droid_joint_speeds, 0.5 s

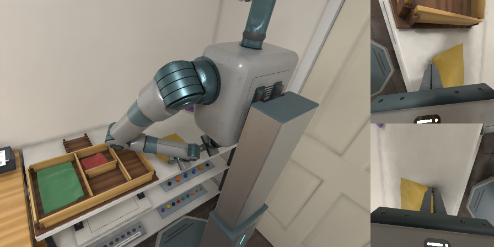R joints 23 41 -101 122 -22 -84 12, 341 -179 10, 62 -1 -79, -79 1 -62, 7. L joints 42 13 -124 113 -4 -100 32, 340 25 11, 62 -1 -79, 79 -1 62, 2. Torso joints 929. Base. Camera -319 550 855, 62 -56 -56, -60 -79 12

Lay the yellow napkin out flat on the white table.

[-0.01, 0.00, 0.00, 0.00, -0.01, 0.00, 0.00, 0.96, 0.00, 0.04, -0.02, 0.03, -0.03, 0.00, 0.01, 1.00, 0.000, 0.000, 0.000, 0.000]
